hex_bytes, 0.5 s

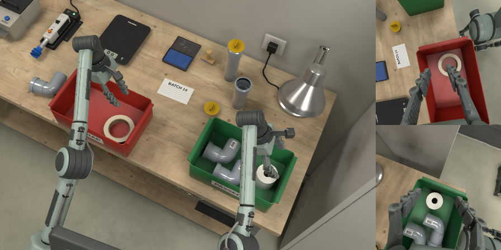R 309 1184 471, 48 86 -15, -29 0 -96, 88. L -199 1185 699, 28 95 -14, -45 0 -89, 42. Camera 1376, 2 89 45, 100 -2 0

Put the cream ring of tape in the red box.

done
